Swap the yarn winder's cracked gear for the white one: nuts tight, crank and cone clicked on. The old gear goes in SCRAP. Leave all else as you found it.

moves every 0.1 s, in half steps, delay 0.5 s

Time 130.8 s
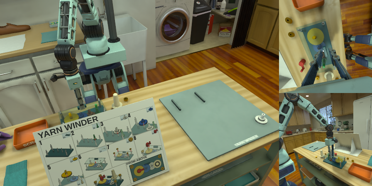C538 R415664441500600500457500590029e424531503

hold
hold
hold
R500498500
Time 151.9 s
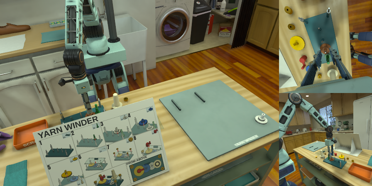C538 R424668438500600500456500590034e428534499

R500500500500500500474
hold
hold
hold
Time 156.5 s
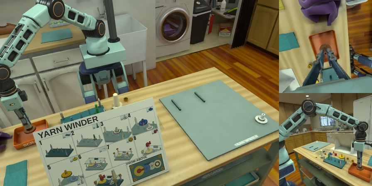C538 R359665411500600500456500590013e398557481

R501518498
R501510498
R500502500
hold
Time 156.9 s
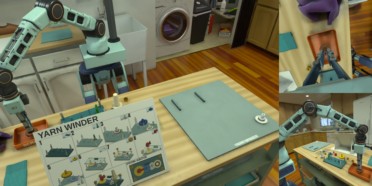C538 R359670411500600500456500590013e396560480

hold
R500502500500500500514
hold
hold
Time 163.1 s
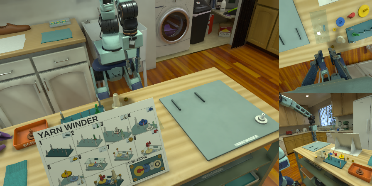C538 R485630464501600500407501464027e453522537

B496537501
B496537500
B495537500
B495538501
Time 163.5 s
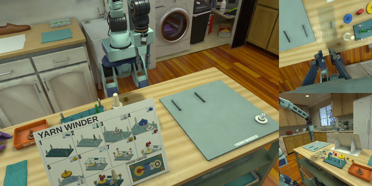C538 R498630471501600500407501464027e466522544

B495539501
B495540501
B495541501
B496540501
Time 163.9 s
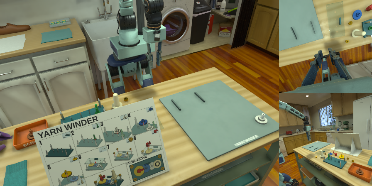C538 R512630479501600500407501463027e480522551

B496541500
B495541500
B495541501
B495540501
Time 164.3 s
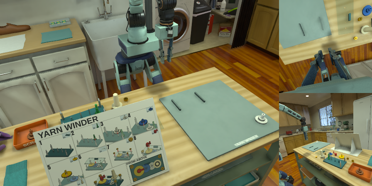C538 R527630487501600500407501463027e495522560

B495540501
B495540500
B495540500
B495538501
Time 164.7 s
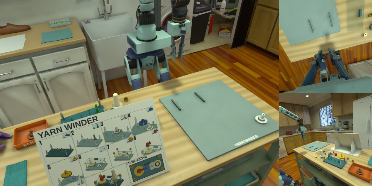C538 R543630495501600500407501463027e511522568

B495538501
B496538501
B496537501
B496536500
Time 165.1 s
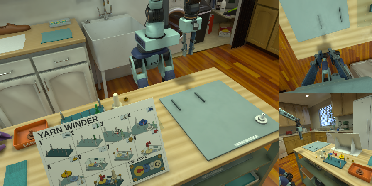C538 R559630504501600500407501463027e527522577

B496535500
B496534501
B496533501
B496532500
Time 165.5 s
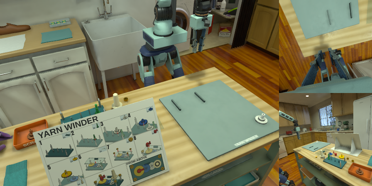C538 R574630513501600500407501463027e542522585

B496531500
B496529501
B497528501
B497526500
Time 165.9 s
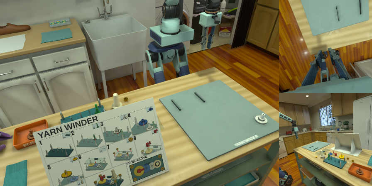C538 R588630520501600500407501462027e555522592

B497525500
B497523501
B497521501
B498519500
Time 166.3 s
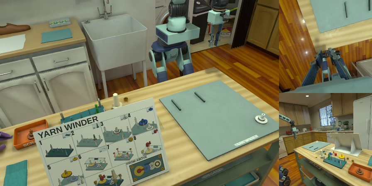C538 R601630527501600500407501462027e567522599

B498518500
B498516500
B498514500
B499513500
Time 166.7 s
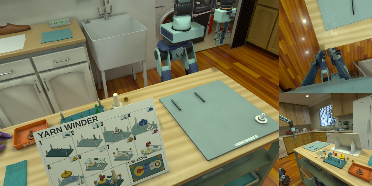C538 R610630532501600500407501462027e577522604

B499511500
B499508500
B499506500
B499505500
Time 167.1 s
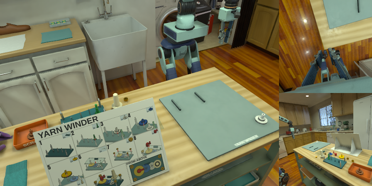C538 R617630536501600500407501462027e584522608

hold
hold
hold
hold
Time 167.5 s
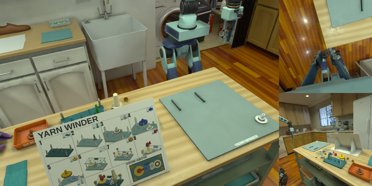C538 R622630538501600500407501462027e588522611

hold
hold
B500502498
B500504494
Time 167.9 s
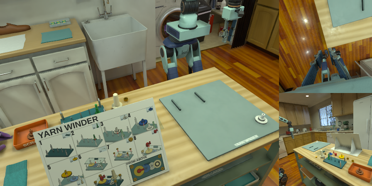C538 R623630539501600500407501462027e590522611

B500506491
B500508488
B500511485
B500513482
B500515479
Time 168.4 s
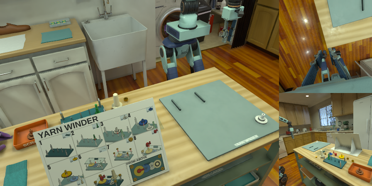C538 R623630539501600500407501462027e590522611

B500517476
B500519473
B501521470
B501523468
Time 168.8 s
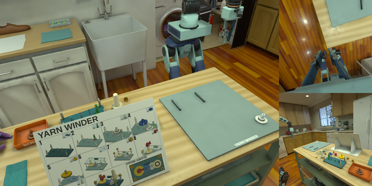C538 R622630539501600500406501466027e592522612

B501525464
B501527462
B501528461
B501530458
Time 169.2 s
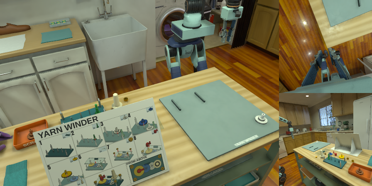C538 R621630539501600500404501472027e596522614

B501532455
B501533453
B501534452
B501535450
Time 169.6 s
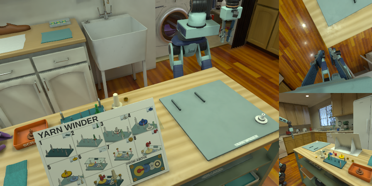C538 R620630539501600500401501483027e603522616

B501536448
B502537447
B502538446
B502539445
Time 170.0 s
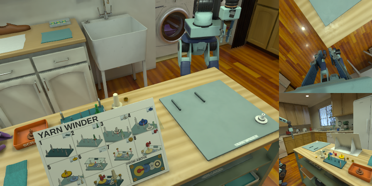C538 R618630539501600500400501496027e612522618

B501539445
B502539444
B502539444
B502540443
